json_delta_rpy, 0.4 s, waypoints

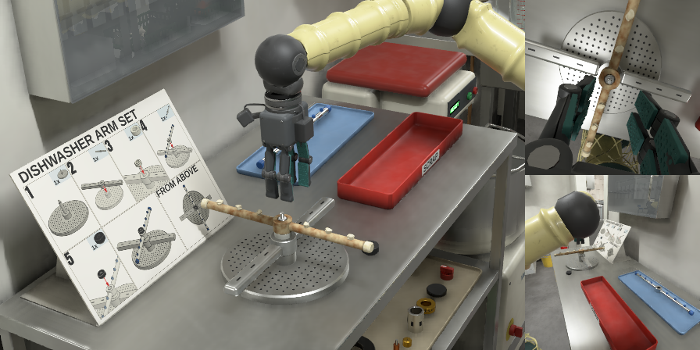R 638 181 178, -1 0 -100, 2 -100 0, 51. Camera -94 1357 906, 49 -74 -46, -85 -53 -6

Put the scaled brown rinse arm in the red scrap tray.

{"arm": {"position": {"x": 10.9, "y": 9.4, "z": -23.5}, "rotation": {"roll": 0.2, "pitch": -0.5, "yaw": -1.1}}}
